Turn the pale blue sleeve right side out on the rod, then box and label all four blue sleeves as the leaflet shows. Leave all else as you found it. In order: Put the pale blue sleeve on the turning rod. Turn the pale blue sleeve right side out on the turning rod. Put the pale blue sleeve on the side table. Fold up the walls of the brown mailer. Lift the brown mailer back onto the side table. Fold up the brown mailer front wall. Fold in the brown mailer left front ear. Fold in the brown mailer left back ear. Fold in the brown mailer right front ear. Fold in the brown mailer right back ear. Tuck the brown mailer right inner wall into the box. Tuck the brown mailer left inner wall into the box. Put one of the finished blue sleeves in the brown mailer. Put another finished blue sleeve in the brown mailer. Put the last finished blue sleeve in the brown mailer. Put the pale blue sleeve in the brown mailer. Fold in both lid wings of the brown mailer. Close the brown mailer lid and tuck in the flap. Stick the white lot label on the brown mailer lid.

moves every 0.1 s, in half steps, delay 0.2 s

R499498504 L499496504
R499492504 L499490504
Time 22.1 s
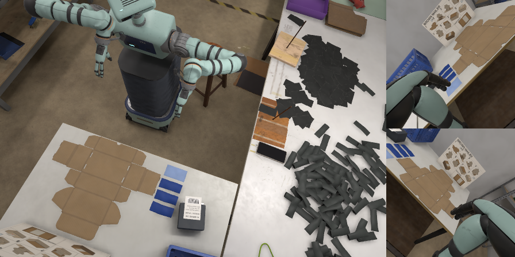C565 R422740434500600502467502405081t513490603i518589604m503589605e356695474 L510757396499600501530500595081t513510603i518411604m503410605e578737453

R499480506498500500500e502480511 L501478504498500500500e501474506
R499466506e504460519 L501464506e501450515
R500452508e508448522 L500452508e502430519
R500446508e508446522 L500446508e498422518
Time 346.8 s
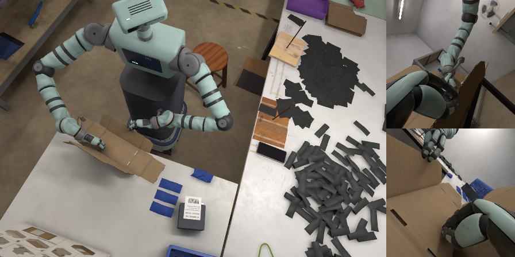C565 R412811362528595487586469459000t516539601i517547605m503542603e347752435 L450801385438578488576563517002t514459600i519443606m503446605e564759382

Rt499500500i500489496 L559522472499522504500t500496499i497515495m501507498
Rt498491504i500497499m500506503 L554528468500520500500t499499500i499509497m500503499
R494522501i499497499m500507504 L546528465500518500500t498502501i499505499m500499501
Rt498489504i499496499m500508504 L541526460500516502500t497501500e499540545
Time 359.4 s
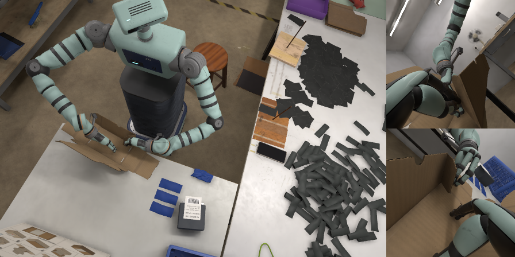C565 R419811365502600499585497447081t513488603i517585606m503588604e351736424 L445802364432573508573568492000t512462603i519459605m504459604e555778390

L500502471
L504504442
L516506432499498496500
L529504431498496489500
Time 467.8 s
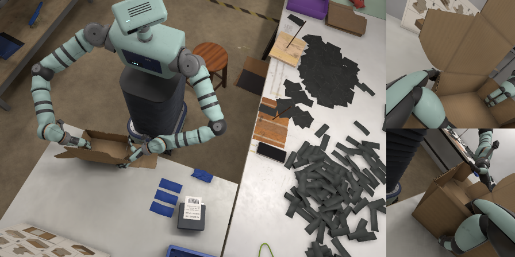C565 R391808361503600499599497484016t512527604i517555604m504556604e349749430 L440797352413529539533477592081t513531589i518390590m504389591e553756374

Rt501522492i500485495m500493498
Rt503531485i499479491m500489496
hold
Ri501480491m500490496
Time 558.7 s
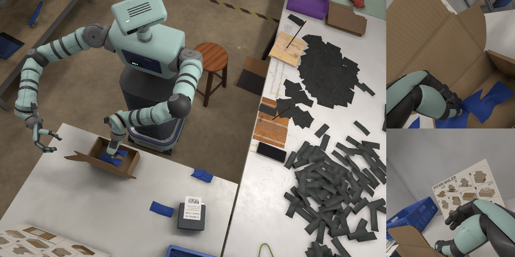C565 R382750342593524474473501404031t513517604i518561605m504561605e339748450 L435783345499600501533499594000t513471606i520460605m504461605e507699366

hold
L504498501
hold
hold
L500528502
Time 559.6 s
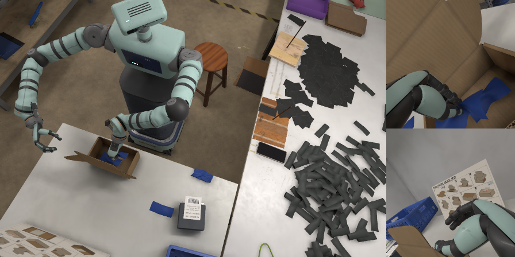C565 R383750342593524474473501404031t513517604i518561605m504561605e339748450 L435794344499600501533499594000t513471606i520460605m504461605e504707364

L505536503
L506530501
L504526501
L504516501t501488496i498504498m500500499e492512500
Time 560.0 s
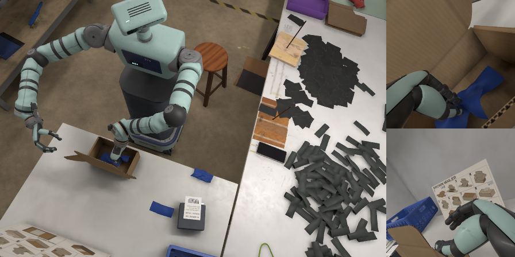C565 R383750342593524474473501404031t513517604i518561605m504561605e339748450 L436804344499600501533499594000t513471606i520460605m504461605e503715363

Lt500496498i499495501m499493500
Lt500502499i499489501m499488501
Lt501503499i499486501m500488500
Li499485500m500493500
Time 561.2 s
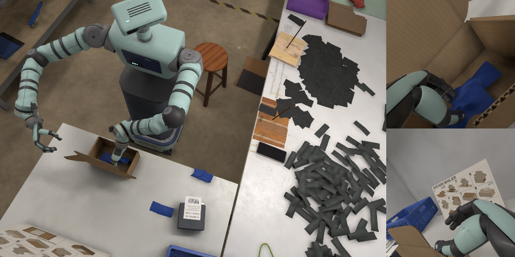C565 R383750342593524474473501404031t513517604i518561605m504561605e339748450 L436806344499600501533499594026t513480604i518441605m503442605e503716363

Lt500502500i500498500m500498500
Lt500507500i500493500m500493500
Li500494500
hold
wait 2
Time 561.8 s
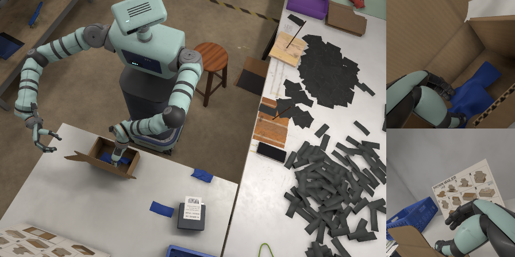C565 R383750342593524474473501404031t513517604i518561605m504561605e339748450 L436806344499600501533499594038t513486604i518435605m503435606e503716363

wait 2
L502470502
L504442501
L515424497
L529418490
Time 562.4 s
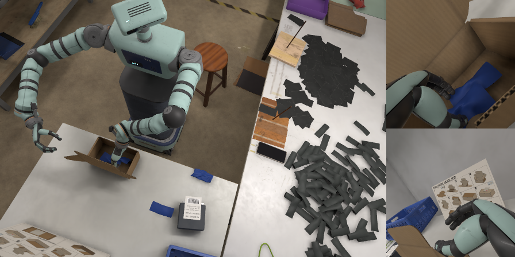C565 R383750342593524474473501404031t513517604i518561605m504561605e339748450 L436802344499600501533500594040t513487604i518435605m503435606e504711363

L547434479
L566458469
L585478465e577484502
L599492468e583490505
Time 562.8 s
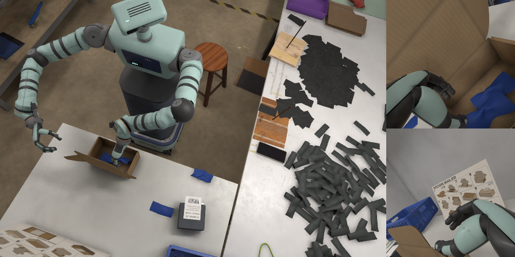C565 R383750342593524474473501404031t513517604i518561605m504561605e339748450 L443787341498600501533500594040t513487604i518435605m503435606e517702364

L599498466
L596500461t500501500i500499500m500499500
L587504455
L579510447500498498500t500502500i500497500m500498500
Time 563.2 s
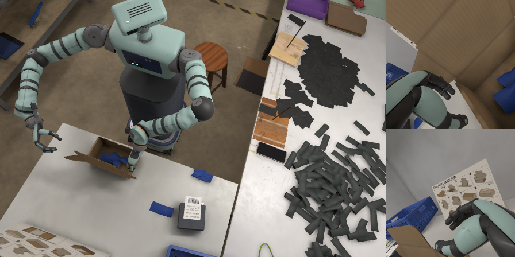C565 R383750342593524474473501404031t513517604i518561605m504561605e339749450 L464786332498600501534500594040t513487604i518435605m503435606e536701366

L565518434t500502500m500498500e526516503
L553524423498498500500t500502500m500498500e503522495
L540528417t500503500i500497500m500497500
L533530411500498500500i500498500
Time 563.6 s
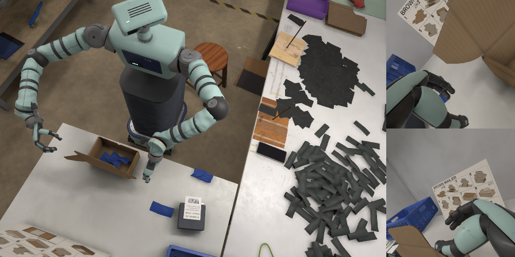C565 R383750342593524474473501404031t513517604i518561605m504561605e339748450 L480789319499600501533499595044t512489604i518432605m503432606e544704367

L534530409500496500500t500504500i500496500m500496500
L535530411t500502500i500498500m500498500
L535530411498498502500t500505500i500496500m500496500
L532530417
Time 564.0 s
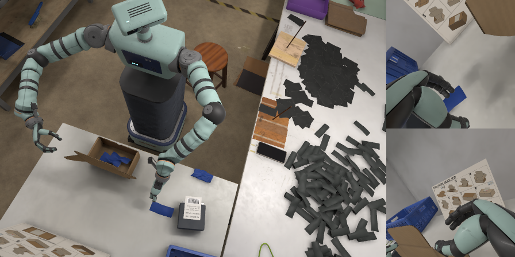C565 R383750342593524474473501404031t513517604i518561605m504561605e339748450 L487796302499600502531498595049t512491604i518430605m503430606e540710365

L519518449496498499500
L505504485
L500498500
L499496504
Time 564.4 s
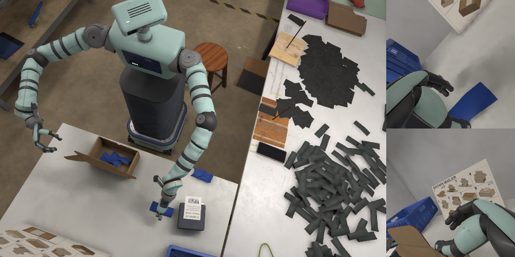C565 R383750342593525474473501404031t513517604i518561605m504561605e339748450 L493802285499600502530499595057t512496604i518426605m503426606e535721362

L499500504
L499512504
L499526504500502502500
L499530504
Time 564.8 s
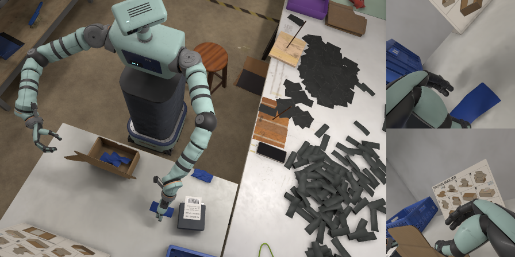C565 R383750342593524474473501404031t513517604i518561605m504561605e339748450 L493803285499600501530500595058t512496604i518426605m503426606e534723362

L501528506500502500500
L501516506
hold
hold
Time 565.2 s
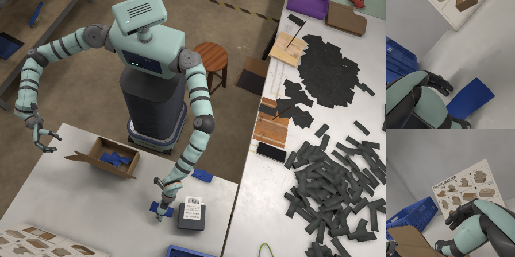C565 R383750342593524474473501404031t513517604i518561605m504561605e339748450 L493810285499600501531499595058t512496604i518426605m503426606e533727361

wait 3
L499496504
L499496506
hold
hold
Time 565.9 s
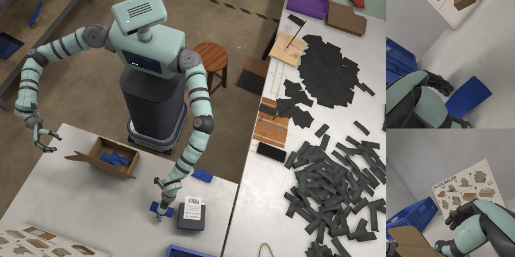C565 R383750342593524474473501404031t513517604i518561605m504561605e339748450 L493810285499600501531500595058t512496604i518426605m503426605e533727361

hold
Lt500494500i500505500m500505500
hold
Li500505500m500505500
Lt500495500i500505500m500505500
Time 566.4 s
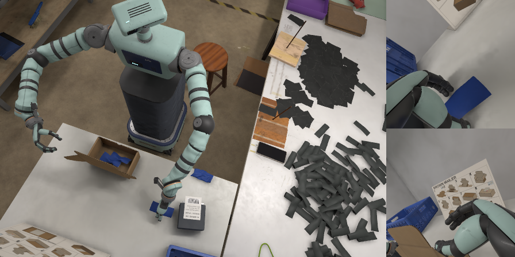C565 R383750342593524474473501404031t513517604i518561605m504561605e339748450 L493810285499600501531500595051t512492604i518429605m503429606e533727361

Lt500496500i500505500m500505500
Lt500496500i500505500m500505500
Lt500496500i500505500m500506500
Lt500496500i500505500m500506500
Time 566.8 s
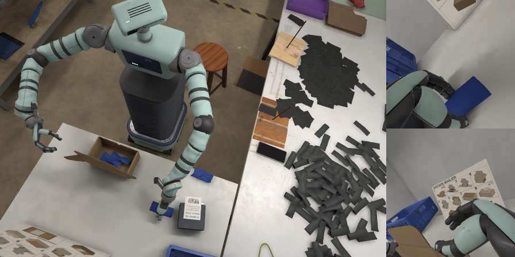C565 R383750342593524474473501404031t513517604i518561605m504561605e339748450 L493810285499600501531500595040t512488604i518435605m503435606e533727361

Lt500496500i500505500m500506500
Lt500496500i500505500m500506500
L501498504t500496500i500505500m500506500
Lt500495500i500505500m500506500
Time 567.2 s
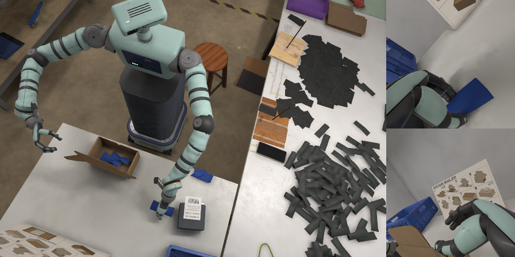C565 R383750342593524474473501404031t513517604i518561605m504561605e339748450 L493810285499600501531500595029t512483605i518441605m503442606e533727361

Lt500495500i500506500m500506500
L501500504t500495500i500506500m500506500
Lt500495500i500506500m500506500
L501498504t500494500i500506500m500506500
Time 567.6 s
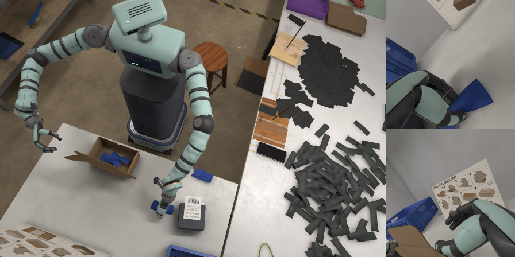C565 R383750342593524474473501404031t513517604i518561605m504561605e339748450 L493810285499600501531500595018t513479605i518447606m503449606e533727361

Lt500494500i500506500m500506500
Lt500494500i500507500m500506500
Lt500494499i500507499m500506499
Lt500493499i500508498m500506499
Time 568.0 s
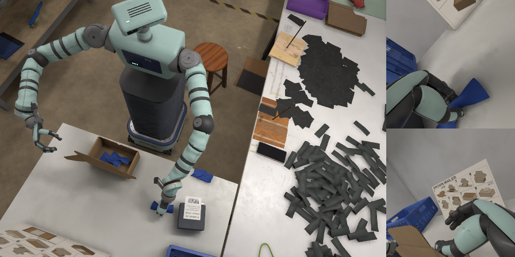C565 R383750342593524474473501404031t513517604i518561605m504561605e339749450 L493810285499600501531500595006t513473605i518454606m503456606e533727361

Lt500493499
Lt500495500
Lt500493498i499505498
L501498504t501488496i499508497m501505498
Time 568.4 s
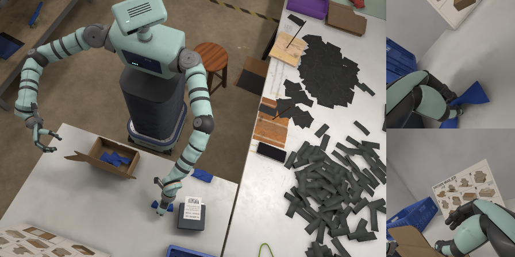C565 R383750342593524474473501404031t513517604i518561605m504561605e339748450 L493810285499600501531500595000t513471606i518458606m503460606e533727361

Lt501485495i498510496m501506497
hold
hold
hold
L501492504
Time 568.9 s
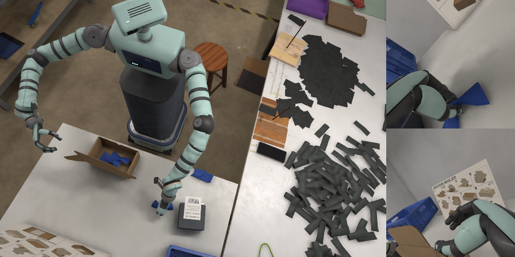C565 R383750342593524474473501404031t513517604i518561605m504561605e339748450 L493810285499600501531500595000t512471605i516459605m503461606e533727361

L501470504
L499446506
L498438518
L497440534500502500500
L495446562
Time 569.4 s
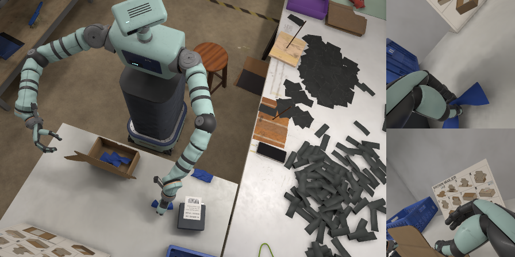C565 R383750342593524474473501404031t513517604i518561605m504561605e339748450 L493803286499600500531500595000t512471605i516459605m503461606e536720362

L491454590
L487458599
L485460601502502500500e534456524
L483464599
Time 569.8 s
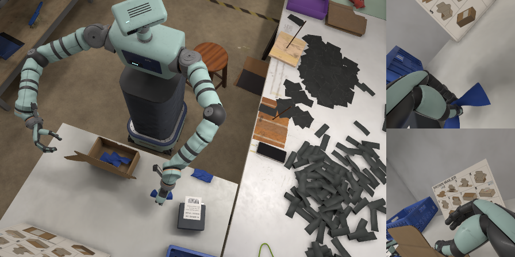C565 R383750342593524474473501404031t513517604i518561605m504561605e339749450 L491792300499600500532501595000t512471605i516459605m503461606e546707367

L478470595502502498500
L459480579502502498500
L436488560
L415494545e431490477
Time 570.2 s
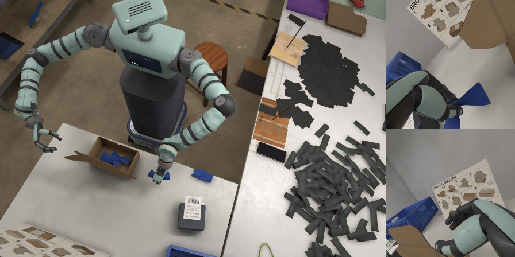C565 R383750342593524474473501404031t513517604i518561605m504561605e339748450 L487785319499600499533501594000t512471605i516459605m503461606e551702371

L400498536
L395500533
L395500533
L399498534e400502489
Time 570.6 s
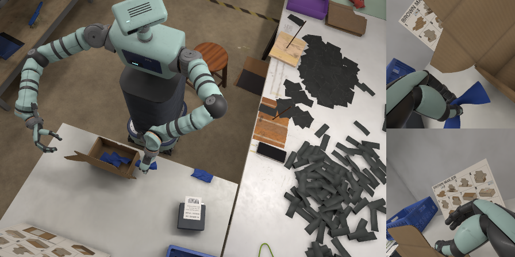C565 R383750342593524474473501404031t513517604i518561605m504561605e339748450 L466784330499600500534500594000t512471605i516459605m503461606e533700366

L401496534
L403496535
L414496531
L449496520
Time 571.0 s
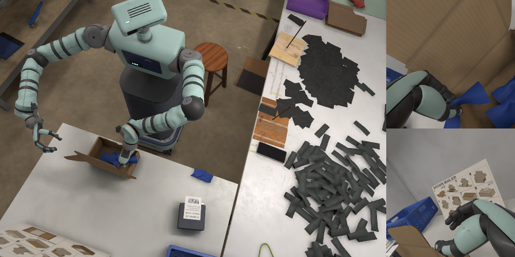C565 R383750342593524474473501404031t513517604i518561605m504561605e339749450 L444785337500600501534499594000t512471605i516459605m503461606e512700365

L484496509
hold
hold
hold
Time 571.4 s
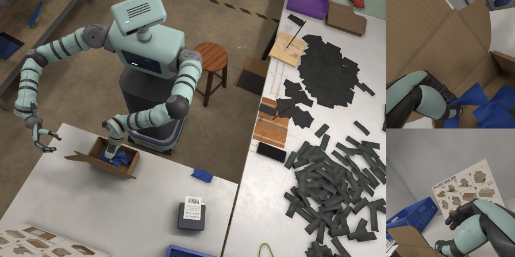C565 R383750342593524474473501404031t513517604i518561605m504561605e339748450 L434784340500600501534500594000t512471605i516459605m503461606e506701366

L502496500
L502512500
L502542498
L502562498
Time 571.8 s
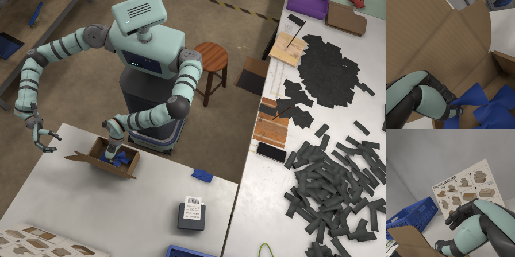C565 R383750342593524474473501404031t513517604i518561605m504561605e339749450 L434784340499600501534500594000t512471605i516459605m503461606e506701366

L500562498
L500554502e482540496
L501540504
L501528506
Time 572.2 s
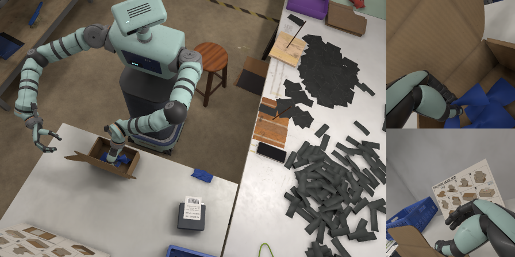C565 R383750342593524474473501404031t513517604i518561605m504561605e339749450 L434796339499600501534499594000t512471605i516459605m503461606e503710364

L501524504
L502516502t501487496i500508497m501504498
Lt501493497i501500499m500497499
Lt500500499i501492501m500490500
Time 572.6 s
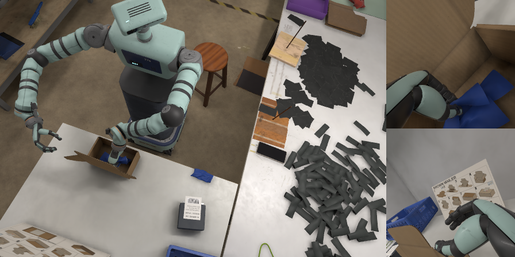C565 R383750342593524474473501404031t513517604i518561605m504561605e339748450 L433805340499600501534500594000t512471605i516459605m503461606e501716363

Lt500502499i501491500m500489499
Lt500503500i501489500m500489500
Li501491499m500495500
Lt500501500i500496499
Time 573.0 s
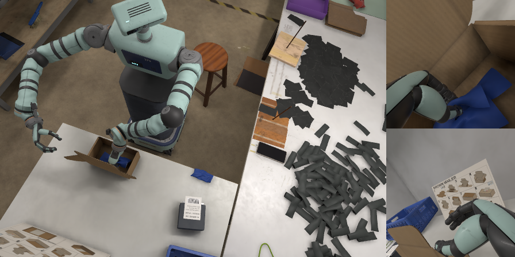C565 R383750342593524474473501404031t513517604i518561605m504561605e339748450 L433805340499600500534500594008t512472604i517453606m504451605e501716363

hold
Lt500505500i500496500m500495500
Lt500506500i500494500m500494500
hold
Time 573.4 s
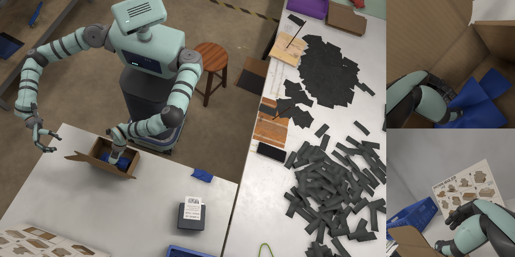C565 R383750342593524474473501404031t513517604i518561605m504561605e339748450 L433805340499600501534500594014t512474604i518447605m503447605e501716363

hold
Lm500499500
hold
Lt500505500i500495500m500495500
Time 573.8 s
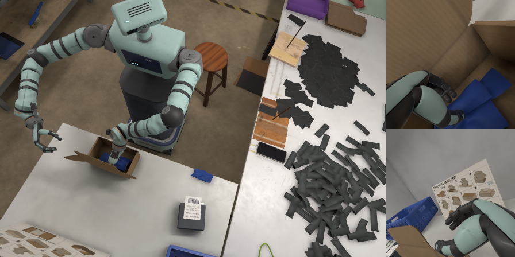C565 R383750342593524474473501404031t513517604i518561605m504561605e339748450 L433805340499600500534500594025t512479604i518441605m503442605e501716363

Lt500507500i500493500m500493500
hold
hold
hold
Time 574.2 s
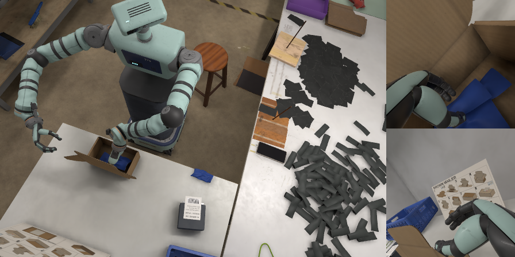C565 R383750342593524474473501404031t513517604i518561605m504561605e339748450 L433805340499600501534500594036t512484604i518436605m503436605e501716363

hold
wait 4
L502498498
hold
L504496501
